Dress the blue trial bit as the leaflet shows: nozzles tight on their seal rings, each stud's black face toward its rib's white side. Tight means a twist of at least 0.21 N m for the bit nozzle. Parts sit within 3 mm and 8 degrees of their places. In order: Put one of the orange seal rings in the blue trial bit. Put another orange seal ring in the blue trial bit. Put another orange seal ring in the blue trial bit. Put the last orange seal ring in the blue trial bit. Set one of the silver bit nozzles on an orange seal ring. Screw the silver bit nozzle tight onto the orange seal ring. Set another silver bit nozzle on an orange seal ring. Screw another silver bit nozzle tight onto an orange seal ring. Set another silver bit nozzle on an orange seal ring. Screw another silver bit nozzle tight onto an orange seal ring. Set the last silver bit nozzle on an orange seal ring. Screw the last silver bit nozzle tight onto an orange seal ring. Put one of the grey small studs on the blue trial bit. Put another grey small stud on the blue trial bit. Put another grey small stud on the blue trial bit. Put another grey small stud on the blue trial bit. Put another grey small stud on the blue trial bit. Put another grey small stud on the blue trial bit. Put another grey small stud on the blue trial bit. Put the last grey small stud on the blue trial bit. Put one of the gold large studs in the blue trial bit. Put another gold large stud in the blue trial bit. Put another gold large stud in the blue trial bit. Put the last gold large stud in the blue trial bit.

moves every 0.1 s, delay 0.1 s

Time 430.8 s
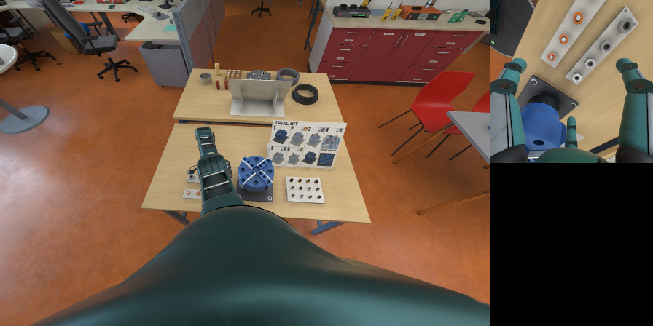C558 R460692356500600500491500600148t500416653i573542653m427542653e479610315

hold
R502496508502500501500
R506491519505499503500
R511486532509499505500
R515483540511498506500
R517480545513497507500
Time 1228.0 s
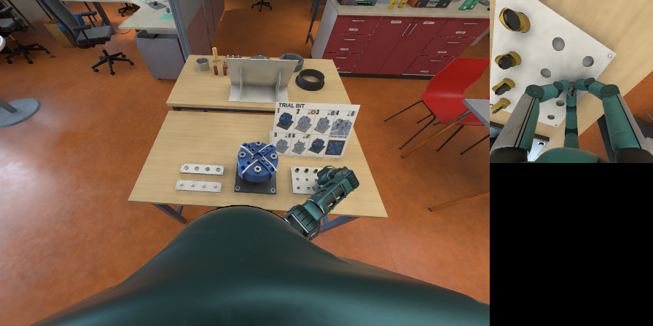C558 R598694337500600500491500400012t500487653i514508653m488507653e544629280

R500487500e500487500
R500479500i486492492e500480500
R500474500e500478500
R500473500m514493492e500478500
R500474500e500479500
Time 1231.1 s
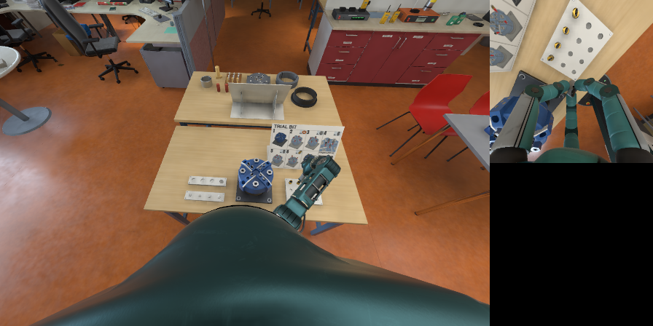C558 R576685348503600500503500400010t500488652i513507652m488507652e530635282

R454481514501495499500i486493492m514494492
R454481515502495499500i486493492m514494492
R452482513502495499500i486493492m514494492
R450484509502495500500i486493492m514494492
R449487505502495500500i486493492m514494492
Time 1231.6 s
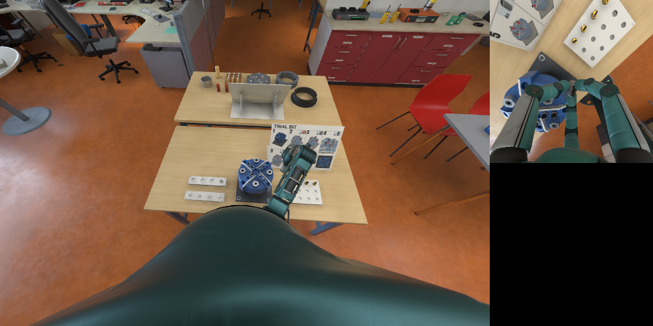C558 R555677355506600503511502401010t500488652i513507652m488507652e521638282

R448491501501495501500i486493492m514495492
R448496498500495502500i486493492m514495492
R448499495500496502500i485493492m514495492
R449504493499496502500i486493492m514495493
R451508491498495503500i486493492m514495493
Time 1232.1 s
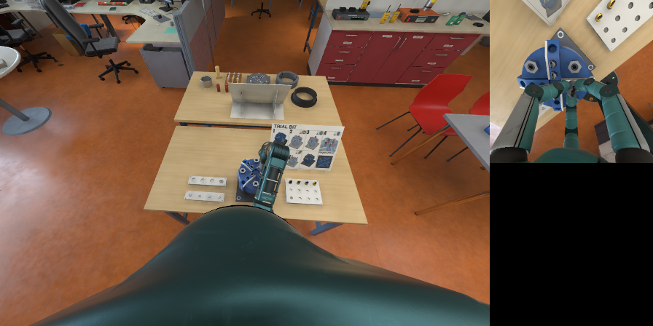C558 R528673356504600505519504402010t500488652i513507652m488507652e511641277

R458511489497495503500i485493492m514495493
R464512488496497503500i485493492m514495493
R475514491497498502500i485494492m514495493
R486517494i485494492m514495492
R495516498499499501500i485494492m514495492
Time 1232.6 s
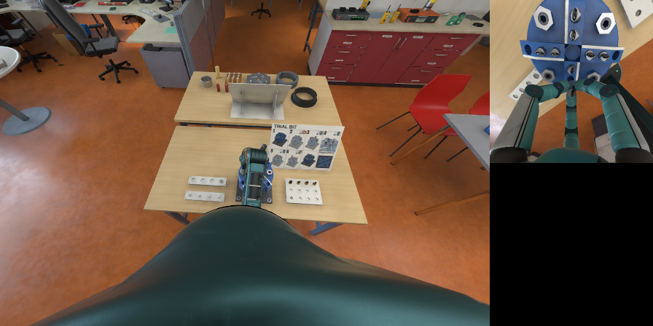C558 R507679350500600500526500403010t500488652i513507652m488507652e504644271

R499512499i485494492m514495493
R500508500i485494492m514495493
R500506500i485494492m514495493
Ri485494492m514495493
Ri485494492m514495493
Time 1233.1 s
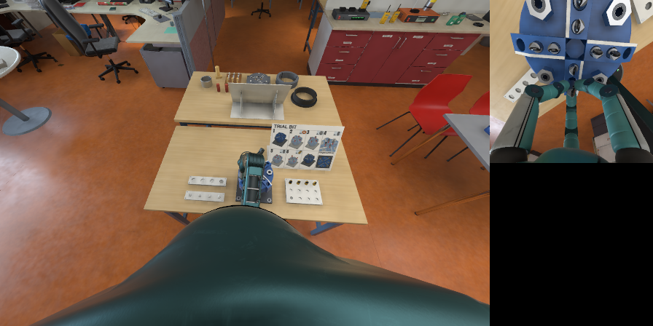C558 R506684350500600500526500404010t500488652i513507652m488507652e504644270

Ri485494492m515495493
Ri485494492m515495493
R500500500i485494492m515495493
Ri485494492m515495492
Ri485494492m515495492
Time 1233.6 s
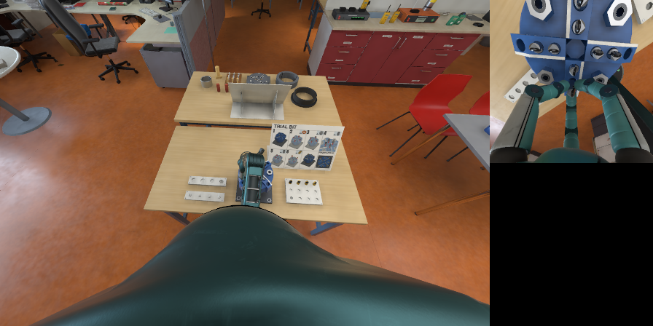C558 R506685350500600500526500404010t500488652i513507652m488507652e504644270

Ri485494492m515496492
Ri485494492m515496492
Ri485494492m515496492
R501501500i485494492m514496493
R501502499i485494492m514496493
R501503499i485494492m515496493
R500503499i485494492m515496493
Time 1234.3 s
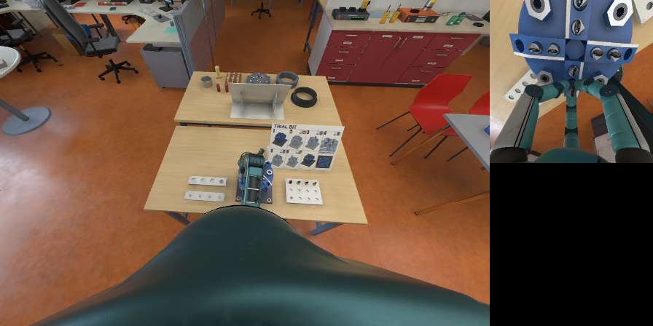C558 R507685350500600500526500404010t500488652i513507652m488507652e504644270

R500503499i485494492m515496492
R500503500i485494492m515496492
R500503500i485494492m515496492
R500503500i485494492m515496492
Ri485494492m515496493
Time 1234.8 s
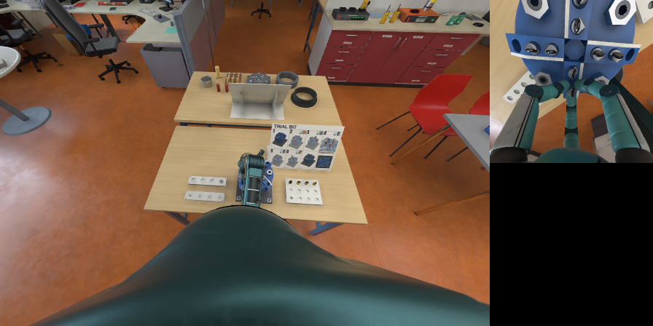C558 R507687350500600500526500404010t500488652i513507652m488507652e504644269

R500502500i485494492m515496493
Ri485494492m515496493
R500501500i485494491m515496492
R500501500i485494491m515496492
R500502500i485494492m515496492
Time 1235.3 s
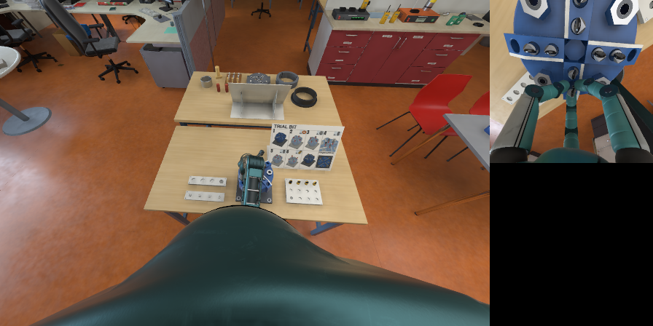C558 R507688350500600500526500404010t500488652i513507652m488507652e504644269

R500502500i485494492m515496492
R500502500i485494492m515496492
Ri485494492m515496492
R499501500i485494493m515496493
Ri485494493m515496493
